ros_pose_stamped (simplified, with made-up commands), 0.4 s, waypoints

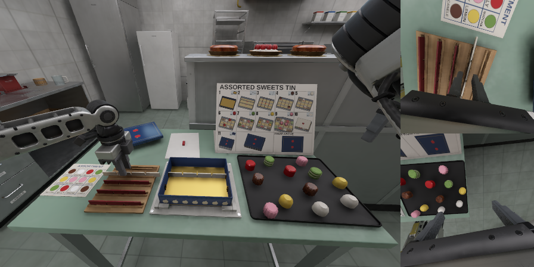R 382 -525 1070, 0 0 -100, 0 -100 0, 110. L 499 214 905, 0 0 -100, 99 -12 0, 22. Base. Camera 129 -9 1269, 84 -9 -54, -10 -99 0
right_pose: {position: {x: 0.3823, y: -0.5254, z: 1.0698}, orientation: {x: 1.000, y: 0.000, z: 0.000, w: 0.000}}
right_gripper: {position: 0.1100}
left_pose: {position: {x: 0.4994, y: 0.2145, z: 0.9045}, orientation: {x: -0.749, y: -0.663, z: 0.000, w: 0.002}}
left_gripper: {position: 0.0219}
base: {forward: 0.0000, left: 0.0000, turn_left: 0.000}

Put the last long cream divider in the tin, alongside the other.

right_pose: {position: {x: 0.3822, y: -0.5253, z: 1.0700}, orientation: {x: 1.000, y: 0.000, z: 0.000, w: 0.000}}
left_pose: {position: {x: 0.4990, y: 0.2145, z: 0.8903}, orientation: {x: -0.749, y: -0.663, z: -0.001, w: 0.001}}
base: {forward: -0.0002, left: -0.0001, turn_left: 0.000}
